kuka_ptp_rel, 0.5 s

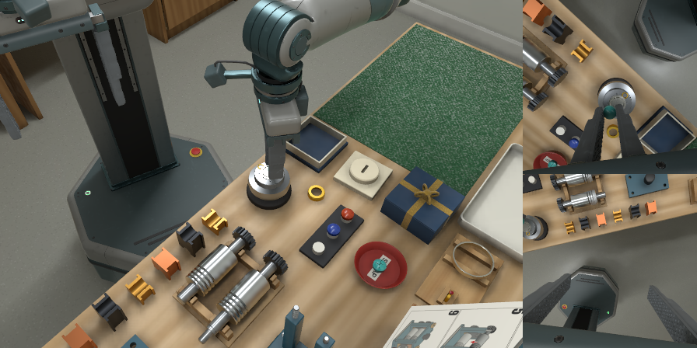R joints 107 34 -82 113 -70 100 -98, 506 -131 268, 0 0 -100, 0 -100 0, 128. L joints 82 32 -77 104 -95 100 142, 596 142 96, 1 0 -100, -95 32 -1, 20. Torso joints 680. Base. Camera 1026 -111 698, -55 29 -78, 47 89 0

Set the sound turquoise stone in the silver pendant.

L: PTP_REL {A1 -0.95, A2 0.40, A3 -0.34, A4 1.49, A5 -0.73, A6 -0.56, A7 0.99}
L: GRIP(0.0)
